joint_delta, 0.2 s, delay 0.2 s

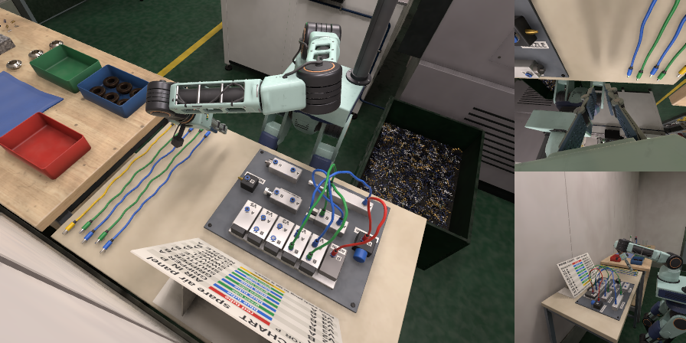R joints -24 73 -79 97 43 96 -83, 348 -178 966, -58 9 -81, 17 -96 -23, 22. Torso joints 380. Base. Camera 860 223 1651, -51 -25 -82, -49 87 4

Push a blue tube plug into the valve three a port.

R586592501389492527634500 B500500500
